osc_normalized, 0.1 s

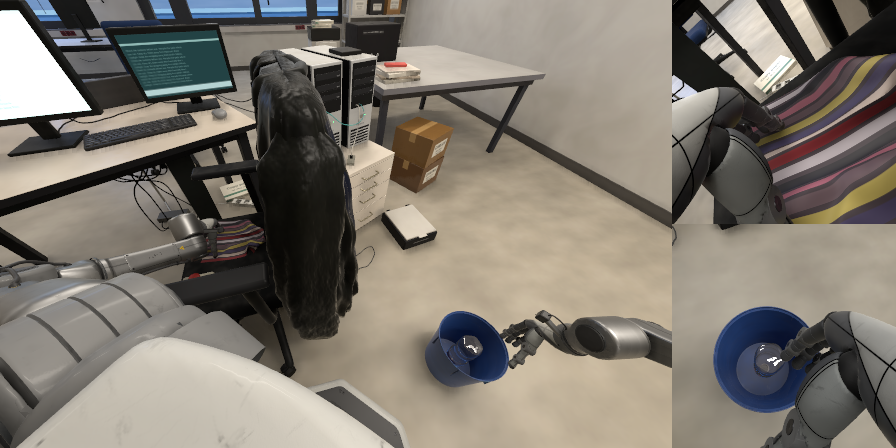R 540 -272 477, -44 27 -86, 88 -7 -47, 91, tips 10 -3 134, 25 105 136, 7 105 136, -11 105 132. L 364 753 479, 2 2 -100, -67 -74 -3, 104, tips 7 20 129, 25 -115 134, 6 -125 132, -12 -117 129. Camera 121 43 1177, 59 37 -72, 53 -85 0

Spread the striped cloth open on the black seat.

[0.000, 0.000, 0.000, 0.000, 0.000, 0.000, -0.76, 0.000, 0.000, 0.000, 0.000, 0.000, 0.000, 0.000, 0.000, 0.000, 0.000, 0.000, 0.000, -0.008, -0.006, -0.002, 0.000, 0.000, 0.000, -1.00, 0.000, -0.034, 0.011, 0.001, 0.025, 0.010, 0.005, 0.052, 0.017, 0.000, 0.022, 0.015]
